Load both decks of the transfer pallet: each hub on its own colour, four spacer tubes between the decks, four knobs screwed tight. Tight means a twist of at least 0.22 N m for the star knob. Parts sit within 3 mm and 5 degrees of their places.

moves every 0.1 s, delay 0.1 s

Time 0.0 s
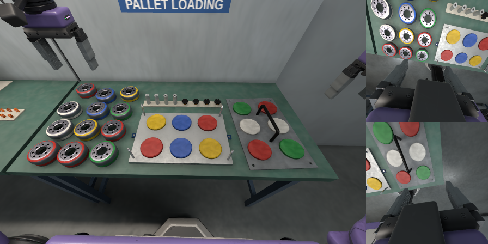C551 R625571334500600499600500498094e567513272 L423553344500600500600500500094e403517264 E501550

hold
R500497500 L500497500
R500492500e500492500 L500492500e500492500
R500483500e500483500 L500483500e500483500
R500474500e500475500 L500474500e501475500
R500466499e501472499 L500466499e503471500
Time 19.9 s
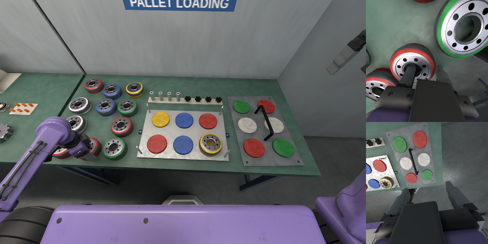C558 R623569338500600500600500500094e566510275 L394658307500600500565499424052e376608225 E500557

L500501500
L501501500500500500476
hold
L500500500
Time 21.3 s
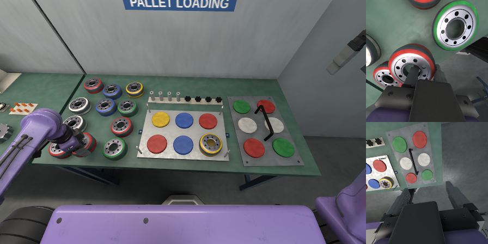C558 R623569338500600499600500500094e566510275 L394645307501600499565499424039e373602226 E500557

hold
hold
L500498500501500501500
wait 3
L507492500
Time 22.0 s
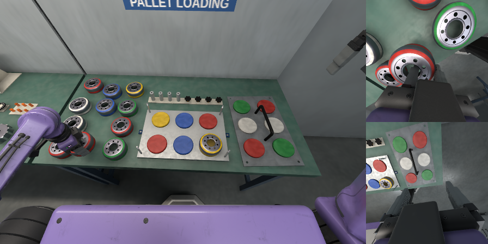C558 R623569338500600499600500500094e566510275 L394644307500600500565499424039e372601226 E500557

L516485501
L532478503e490481516
L546476503e487469526
L557476504e483447535
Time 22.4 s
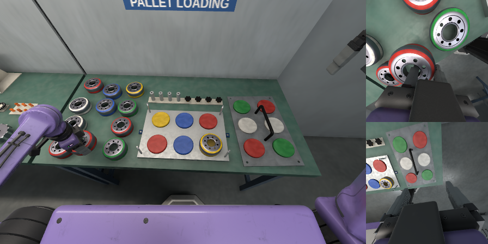C558 R623569338500600500600500500094e567510275 L398641307500600500565500424039e371598228 E500557

L563477504e484421546
L566478505501500500500e493405555
L566480505
L568481505
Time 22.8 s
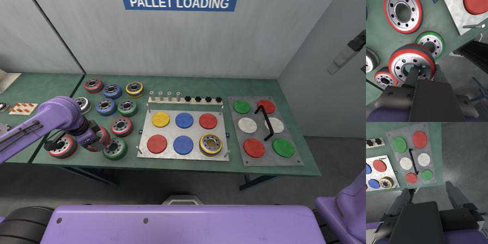C558 R623569338500600500600500500094e566510275 L416634309499600500565500424039e366575242 E500557

L569481505
L570482504
L570484503
L570488503
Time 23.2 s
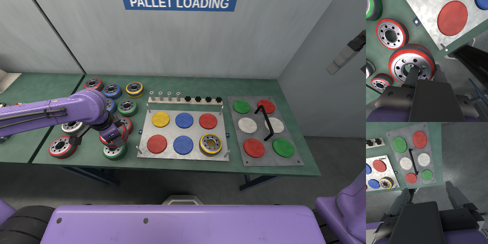C558 R623569338501600500600499500094e566510275 L438628311499600500565500424039e374548262 E500557

L568494503
L565503504
L559513503e550490543
L547527503
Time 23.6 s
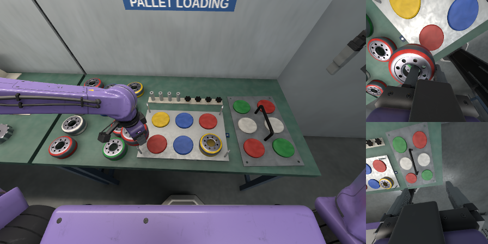C558 R623569338500600500600500500094e566510275 L459627312499600500565501424039e392535279 E500557

L533538503
L519546503
L509548502e519523525
L503543500e513523520
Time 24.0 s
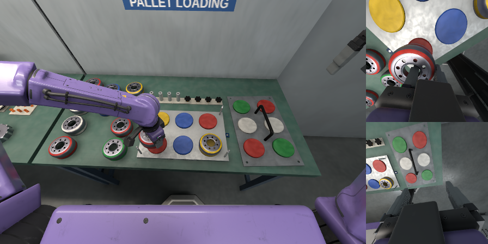C558 R622569338500600500600500500094e566510275 L472638313499600500565500424039e405537291 E500557

L501535499e510520515
L501526499e509515511
L501519499e508511508
L501513499e506506505
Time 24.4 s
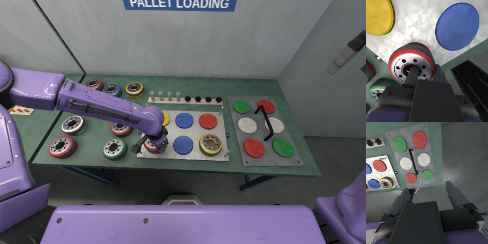C558 R623569338500600499600500500094e566510275 L473651312500600500565500424039e409544297 E500557

L500510499
hold
hold
hold
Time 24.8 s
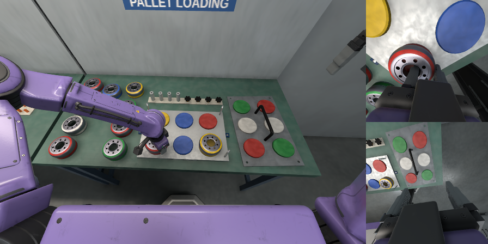C558 R622569338500600499600500500094e566510275 L473654313500600500565500424039e410545298 E500557

hold
L500505498500500500514
L500505498500500500513
hold
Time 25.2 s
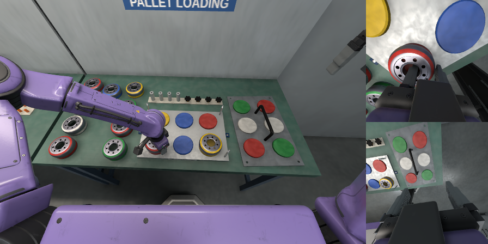C558 R622569339500600500600500500094e566510275 L474655312500600500565500424053e410545298 E500557

L500502500
L500500500
L501492500
L501481501
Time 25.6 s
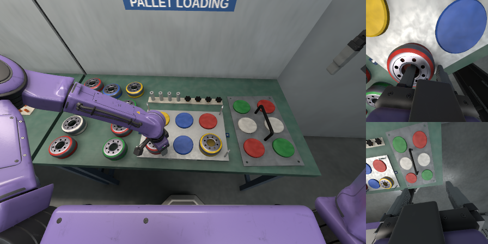C558 R623569339500600500600500500094e566510275 L474655312500600501565501424052e411545299 E500557

L499469502
L495463505
L484467512e475490482
L471475521e467497480
